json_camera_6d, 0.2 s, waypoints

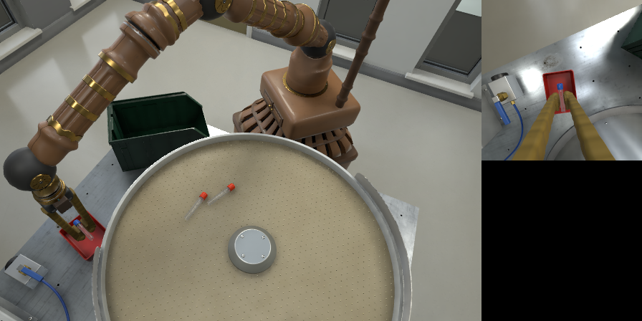R -466 202 942, -5 58 81, 64 -61 47, 11. Camera 990, 6 -58 -81
{"arm": {"position": [-0.466, 0.202, 0.942], "rotation": [-0.768, -0.545, 0.337, 0.638, -0.607, 0.474], "gripper": 0.011}}

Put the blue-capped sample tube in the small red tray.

{"arm": {"position": [-0.470, 0.214, 0.958], "rotation": [-0.768, -0.545, 0.337, 0.638, -0.607, 0.473], "gripper": 0.008}}
